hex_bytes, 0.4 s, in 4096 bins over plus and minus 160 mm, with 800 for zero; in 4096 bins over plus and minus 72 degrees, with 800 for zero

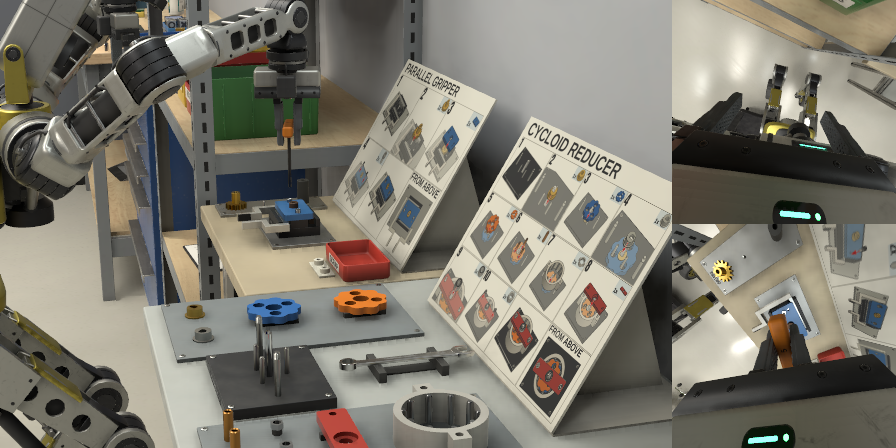R -85 425 1892, 0 100 0, 100 0 -1, 17. L -422 361 2205, 0 100 0, 38 0 -92, 110. Base. Camera 584, 0 29 96, 100 1 0

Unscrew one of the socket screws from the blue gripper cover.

7C77F683B7FE7FF913FF0800800800800800800000800800800
